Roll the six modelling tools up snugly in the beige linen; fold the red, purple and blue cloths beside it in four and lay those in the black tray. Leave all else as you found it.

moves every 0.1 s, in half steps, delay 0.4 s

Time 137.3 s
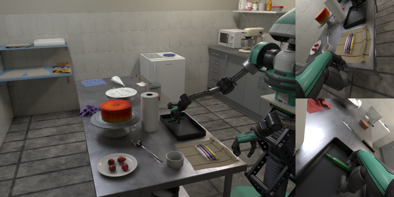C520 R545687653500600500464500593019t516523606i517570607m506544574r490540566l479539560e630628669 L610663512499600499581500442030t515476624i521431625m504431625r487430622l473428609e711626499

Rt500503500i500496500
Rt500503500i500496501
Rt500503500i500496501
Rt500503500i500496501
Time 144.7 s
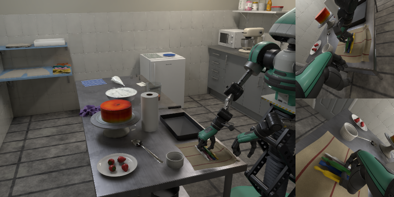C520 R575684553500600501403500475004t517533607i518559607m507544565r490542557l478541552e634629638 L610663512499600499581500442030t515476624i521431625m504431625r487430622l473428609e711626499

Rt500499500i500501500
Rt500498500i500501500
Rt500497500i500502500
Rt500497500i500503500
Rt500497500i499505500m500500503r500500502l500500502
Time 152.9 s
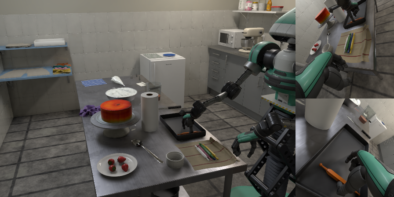C520 R559683612500600500467500594041t515508619i515586620m507544574r490540566l478539559e632629644 L610663512499600499581500442030t515476624i521431625m504431625r487430622l473428609e711626499

R500498500501500498500t499500497i500499496
R501500496t500504492i500496492
R502502494t500505492i500496492
R502506492t501505493i501496493
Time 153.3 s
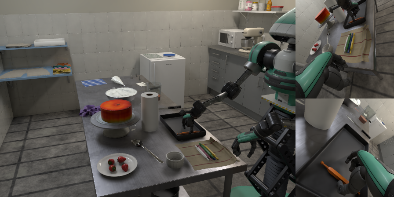C520 R559683612500600500467500594040t515509617i515585618m507544575r490540566l479539559e632629645 L610663512499600499581500442030t515476624i521431625m504431625r487430622l473428609e711626499

R504510495t501504496i501496497
R501512496t501504499i501495498m500500499r500500499l501500499
R501512498t500502499i500498500r500500499l501500500
R498508499r500499500
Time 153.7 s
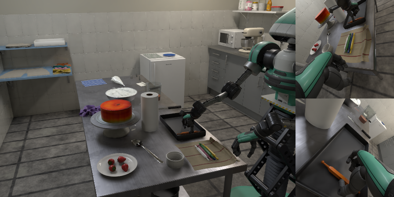C520 R559683611501600500467500594032t515514609i515579609m507544575r490540566l478539560e632629643 L610663512499600499581500442030t515476624i521431625m504431625r487430622l473428609e711626499

Ri500501500r500500501
Rm500500501
R502498501
hold
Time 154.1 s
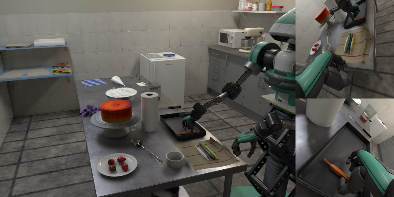C520 R559686611501600500467500594027t516518607i516576608m507544574r490540566l479539559e632628642 L610663512499600499581500442030t515476624i521431625m504431625r487430622l473428609e711626499

hold
R503502499500506500500
R507504498500512500500
R509502497500514500500
R509502499500514500500
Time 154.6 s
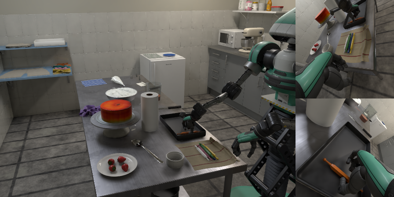C520 R560686611501600500467500594027t516518607i516576607m507544575r490540567l479539560e632629643 L610663512499600499581500442030t515476624i521431625m504431625r487430622l473428609e711626499

R504502499500510500500
hold
R500498500
hold
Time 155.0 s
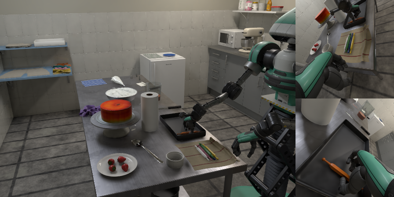C520 R561686610500600500474500597027t516518607i516576607m507544575r490540567l479539560e632628640 L610663512499600499581500442030t515476624i521431625m504431625r487430622l473428609e711626499

hold
R502502501
hold
R500502500
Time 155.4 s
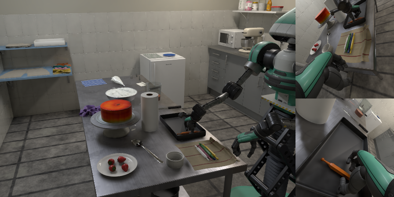C520 R561686610501600500478500597027t516518607i516576607m507544575r490540567l479539560e632627640 L610663512499600499581500442030t515476624i521431625m504431625r487430622l473428609e711626499

R500502500
R500502500
R500504500
hold
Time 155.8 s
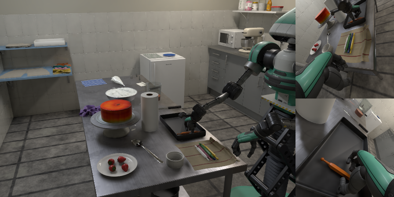C520 R561687610500600500478500597027t516518606i516576607m507544575r490540567l479539560e632628640 L610663512499600499581500442030t515476624i521431625m504431625r487430622l473428609e711626499

Ri500500501
hold
Rt501499500
Rt501503500i500498501
Rt501505500i500495501
R500502500
Ri500495500
Ri500495500
Rt500501500i501495500
Rt499496500i500495501
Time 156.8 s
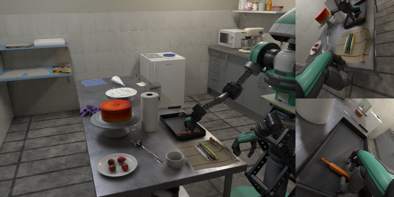C520 R561687610500600500478500597023t517521606i516574607m507544575r490540567l479539560e632627639 L610663512499600499581500442030t515476624i521431625m504431625r487430622l473428609e711626499

Ri500496501
Ri501496501
Rt500499500i500495500
Ri500495500
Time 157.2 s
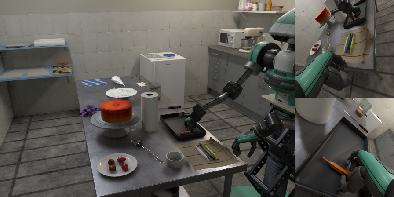C520 R561687610500600500478500597018t517522606i517567607m507544575r490540567l479539560e632627639 L610663512499600499581500442030t515476624i521431625m504431625r487430622l473428609e711626499

Ri500495500
Ri500496501
R500502500i500496501
Ri500496500
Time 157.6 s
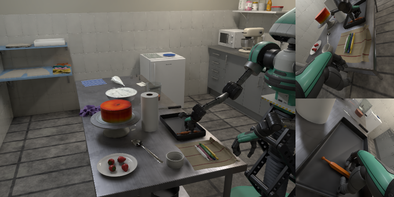C520 R561687610500600500478500597019t516519606i518562607m507544575r490540567l479539560e632627639 L610663512499600499581500442030t515476624i521431625m504431625r487430622l473428609e711626499

Ri500495500
Ri500495500
Ri500496500
Rt500503499i500499499m500500499r500500499l500500499
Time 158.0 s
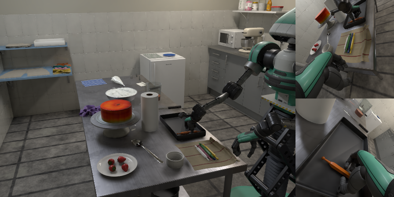C520 R561687610500600500478500597016t516519606i518557608m507544575r490540567l479539560e632627640 L610663512499600499581500442030t515476624i521431625m504431625r487430622l473428609e711626499

Rt501506499i501498499m500500497r500500497l500500497
hold
R500500500m500500497r500500497l501500497
Rt500503500i500497500m500500497r500500497l501501498
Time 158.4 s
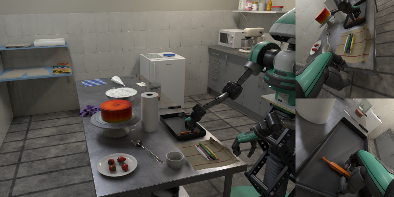C520 R561687610500600500478500597014t516519606i519552607m507544575r490540567l479539560e632627639 L610663512499600499581500442030t515476624i521431625m504431625r487430622l473428609e711626499

Ri500496499m500500497r500500497l501500498
R500502500m500500497r500500497l500500498
Rm500500497r500500497l500500498
hold
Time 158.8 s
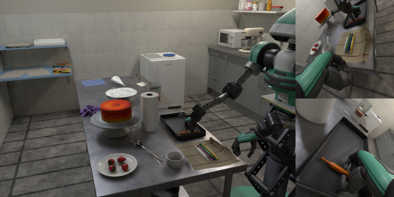C520 R561687610500600500477500597008t517524606i520552607m507544571r490540563l479539556e632627639 L610663512499600499581500442030t515476624i521431625m504431625r487430622l473428609e711626499

Rm500500497r500501498l500501499
hold
hold
Rm500501499r499501499l500501499
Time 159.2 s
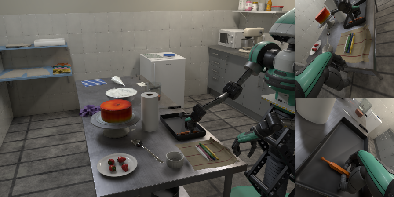C520 R561687610500600500477500597007t517525607i519551607m507544566r490540559l479540553e632627639 L610663512499600499581500442030t515476624i521431625m504431625r487430622l473428609e711626499

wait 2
R499500502
R499496502
R501492503
R502488501
R502482501
R500476500
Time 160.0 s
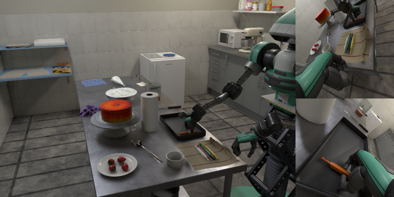C520 R561687610501600500477500597008t517525607i519552608m507545564r490541557l478541552e632627640 L610663512499600499581500442030t515476624i521431625m504431625r487430622l473428609e711626499

R500472500
R500468500
R501468496500496500500
R503472490501490503500
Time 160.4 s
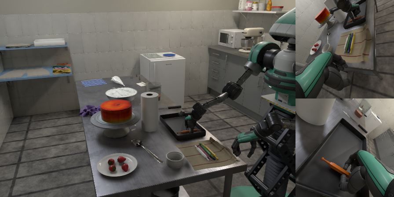C520 R562683610500600500477500597008t517525607i519552608m507545564r490541557l478541552e632628641 L610663512499600499581500442030t515476624i521431625m504431625r487430622l473428609e711626499

R507478485503484503500
R508484480503478503500
R508492473503472503500
R510496469503470505500
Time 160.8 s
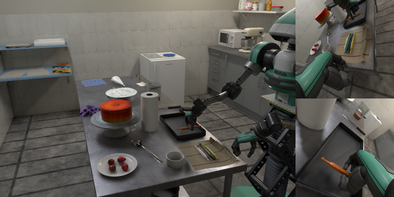C520 R562677609500600500474500597008t517525607i519552608m507545564r490541557l478541552e632628642 L610663512499600499581500442030t515476624i521431625m504431625r487430622l473428609e711626499

R510498469503470505500
R510498469503468505500
R510498468505468506500
R510498468505468506500
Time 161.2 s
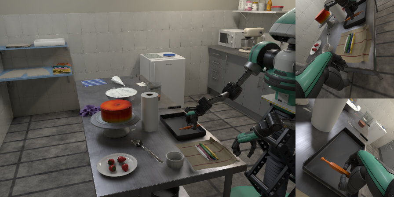C520 R563675604497600502457497590008t517525607i519552608m507545564r490541557l478541552e633630644 L610663512499600499581500442030t515476624i521431625m504431625r487430622l473428609e711626499

R510498468503468505500
R510498469503468505500
R510498469503470505500e500504515
R510496469503470505500e498502514
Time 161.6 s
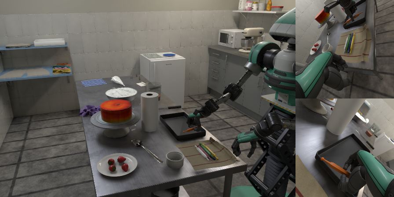C520 R565675598492600504438492578008t517525607i519552608m507545564r490541557l478541552e635632645 L610663512499600499581500442030t515476624i521431625m504431625r487430622l473428609e711626499

R508496469503468505500e498502514
R507496471503468505500
R510496469503468505500
R510496469505468506500
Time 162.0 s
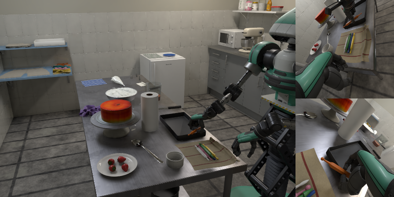C520 R567674591488599504422488562008t517525607i519552608m507545564r490541557l478541552e635633648 L610663512500600499581500442030t515476624i521431625m504431625r487430622l473428609e711626499

R510498469505468506500
R510498469503470505500
R510498469503470505500
R507496471503468505500t499502499i501495497r500501500
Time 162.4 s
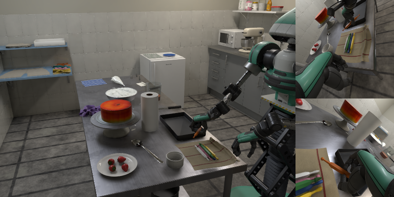C520 R569673585483598504411483541008t517525607i519552608m507545564r490541557l478541552e635634650 L610663512499600499581500442030t515476624i521431625m504431625r487430622l473428609e711626499

R507496471503468505500
R510498469503468505500
R510500468502468507500
R511500466501470509500e493494510
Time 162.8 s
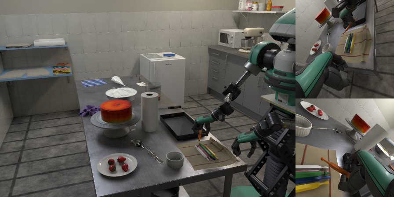C520 R570673578479598502404479520008t516525607i519551608m507545564r490542557l478541552e635634653 L610663512499600499581500442030t515476624i521431625m504431625r487430622l473428609e711626499

R513502458500472513500
R515504450498474514500
R517512447497476516500
R517514447497478516500
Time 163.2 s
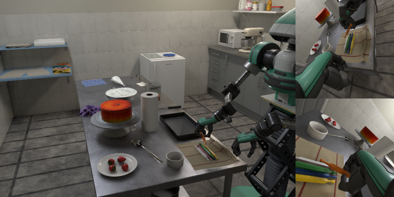C520 R572673571474597499404474497008t516525607i519551607m507545564r490542557l478541552e634633655 L610663512499600499581500442030t515476624i521431625m504431625r487430622l473428609e711626499

R514518454498482514500
R511520464496486511500
R507520477498492508500
R504516489499496504500
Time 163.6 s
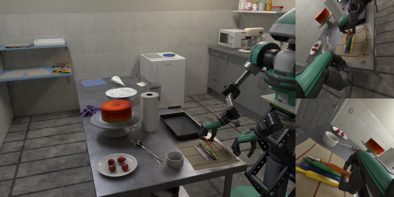C520 R575675560464593493409463481008t516525607i519551607m507545564r490542557l478541552e635633652 L610663512499600499581500442030t515476624i521431625m504431625r487430622l473428609e711626499

R502512494
R502508501
R502502501
hold
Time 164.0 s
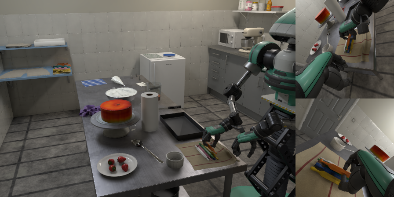C520 R576679554459591489413458475008t516525607i519551607m507545564r490542557l478541552e636634649 L610663512499600499581500442030t515476624i521431625m504431625r487430622l473428609e711626499

R500500500
hold
R500500500500502500500
R498504499500510500500
R496506501500518500500e505498472
R496504499500516500500
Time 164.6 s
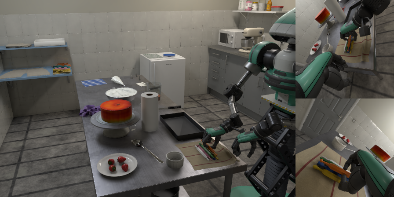C520 R576680554459591489413458475008t516525607i519551607m507545564r490542557l478541552e637634649 L610663512499600499581500442030t515476624i521431625m504431625r487430622l473428609e711626499

hold
R500500500
hold
hold
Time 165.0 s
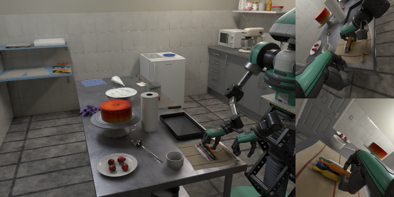C520 R576681554459591493411458484008t516525607i519551607m507545564r490542557l478541552e638634645 L610663512499600499581500442030t515476624i521431625m504431625r487430622l473428609e711626499

hold
Rt500501499i500498499
Rt501500500i500499500
Rt500499500i500501500
